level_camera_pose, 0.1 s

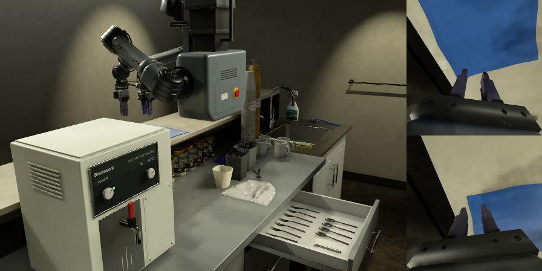R -335 447 2093, 0 100 0, 80 0 -60, 32. L -418 396 1860, 0 100 -1, 42 0 -91, 32. Base. Camera 1667, 0 27 96, 100 2 0
R416612773500600500580500440032 L395599715500600499542500409032 B500500500

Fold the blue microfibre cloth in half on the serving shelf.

R414616774500600500580500440032 L389603716500600500555500416032
